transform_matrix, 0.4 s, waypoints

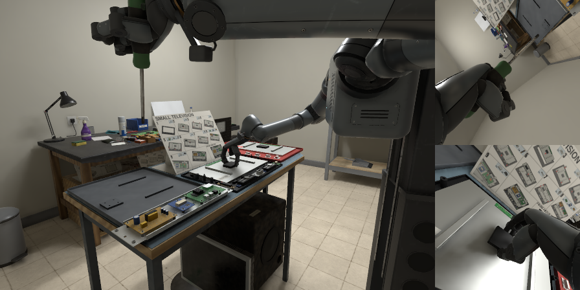R 520 -256 37, 0 -2 -100, 95 -30 1, 41, tips 17 17 124, 26 75 125, 6 75 125, -14 43 56. L 514 492 453, 88 45 -12, -44 89 13, 0, tips 23 -36 94, 25 -44 66, 6 -38 66, -13 -38 60. Base. Camera 202 795 370, 34 -92 -22, -94 -34 -1
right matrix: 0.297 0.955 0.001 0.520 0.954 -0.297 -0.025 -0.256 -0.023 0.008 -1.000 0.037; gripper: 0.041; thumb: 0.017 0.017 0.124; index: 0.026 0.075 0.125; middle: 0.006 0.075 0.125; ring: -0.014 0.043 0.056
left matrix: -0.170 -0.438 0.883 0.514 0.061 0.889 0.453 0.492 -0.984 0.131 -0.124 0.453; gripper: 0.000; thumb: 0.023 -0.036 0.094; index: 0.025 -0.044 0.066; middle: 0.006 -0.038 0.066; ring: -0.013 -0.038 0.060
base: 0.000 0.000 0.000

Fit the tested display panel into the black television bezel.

right matrix: 0.298 0.955 -0.001 0.520 0.954 -0.298 -0.025 -0.256 -0.024 0.007 -1.000 0.034; gripper: 0.027; thumb: 0.021 0.054 0.112; index: 0.024 0.055 0.120; middle: 0.006 0.056 0.119
left matrix: -0.171 -0.438 0.883 0.513 0.061 0.889 0.453 0.492 -0.983 0.131 -0.126 0.453; index: 0.025 -0.045 0.064; middle: 0.006 -0.037 0.060
